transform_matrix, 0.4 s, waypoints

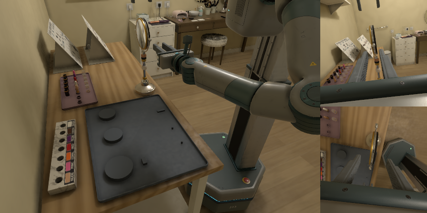R 534 -104 477, 0 0 -100, -95 -31 0, 70. L 471 91 326, 31 -95 0, -95 -31 0, 30. Base. Camera 561 920 614, -9 -81 -58, -99 11 0
right matrix: 0.309 -0.951 0.000 0.534 -0.951 -0.309 -0.002 -0.104 0.002 0.001 -1.000 0.477; gripper: 0.070
left matrix: 0.000 -0.950 0.312 0.471 -0.004 -0.312 -0.950 0.091 1.000 -0.001 -0.004 0.326; gripper: 0.030
base: 0.000 0.000 0.000

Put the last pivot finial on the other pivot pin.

right matrix: 0.310 -0.951 0.000 0.534 -0.951 -0.310 -0.003 -0.105 0.003 0.001 -1.000 0.477
left matrix: 0.000 -0.950 0.311 0.470 -0.001 -0.311 -0.950 0.095 1.000 -0.001 -0.001 0.325
